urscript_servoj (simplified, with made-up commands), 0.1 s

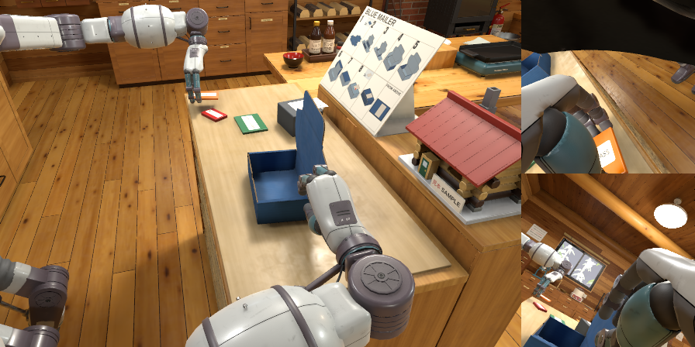R joints 70 46 -29 76 143 -75 -82, 767 -254 947, 8 82 -57, 6 57 82, 14, tips 21 41 153, 30 75 155, 6 76 155. L joints 78 68 -44 76 112 -97 -97, 644 561 843, 0 -2 -100, 19 98 -2, 63, tips 22 -17 153, 30 -99 155, 5 -100 155. Torso joints 384. Base. Camera 538 -760 1388, 21 79 -57, 96 -26 -1
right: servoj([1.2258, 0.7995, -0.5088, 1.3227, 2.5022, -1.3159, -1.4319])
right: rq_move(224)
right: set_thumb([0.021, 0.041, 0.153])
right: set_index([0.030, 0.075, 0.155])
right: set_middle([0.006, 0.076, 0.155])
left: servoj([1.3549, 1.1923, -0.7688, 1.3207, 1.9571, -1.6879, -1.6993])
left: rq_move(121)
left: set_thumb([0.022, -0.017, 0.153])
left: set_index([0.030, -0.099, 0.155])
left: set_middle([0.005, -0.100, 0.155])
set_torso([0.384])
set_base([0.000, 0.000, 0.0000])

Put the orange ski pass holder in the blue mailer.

right: servoj([1.2255, 0.8000, -0.5086, 1.3238, 2.5023, -1.3153, -1.4318])
right: set_thumb([0.021, 0.040, 0.154])
left: servoj([1.3770, 1.1607, -0.7584, 1.3790, 1.9447, -1.6748, -1.6021])
left: rq_move(153)
left: set_thumb([0.023, -0.037, 0.150])
left: set_index([0.029, -0.086, 0.153])
left: set_middle([0.006, -0.093, 0.154])
set_base([0.000, 0.000, -0.0003])
